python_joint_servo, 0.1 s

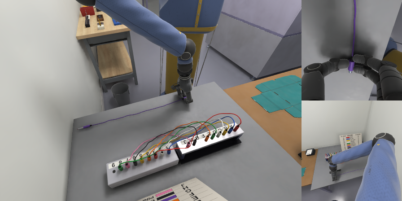R joints 93 16 -127 117 -49 -11 -24, 529 28 9, -6 12 -99, -88 -48 0, 8, tips 0 -17 158, 15 12 159, -15 14 160. Torso joints 797. Base. Camera 1154 -40 652, -66 -17 -73, -19 98 -5
arm.servo_j([1.614, 0.279, -2.213, 2.043, -0.852, -0.184, -0.421])
arm.gripper.move(0.008)
arm.move_thumb(0.000, -0.017, 0.158)
arm.move_index(0.015, 0.012, 0.159)
arm.move_middle(-0.015, 0.014, 0.160)
torso.move(0.797)
base.move(0.000, 0.000, 0.000)

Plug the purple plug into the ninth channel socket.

arm.servo_j([1.646, 0.296, -2.196, 2.060, -0.868, -0.156, -0.416])
arm.gripper.move(0.000)
arm.move_thumb(0.000, -0.013, 0.157)
arm.move_index(0.015, 0.009, 0.158)
arm.move_middle(-0.015, 0.010, 0.158)
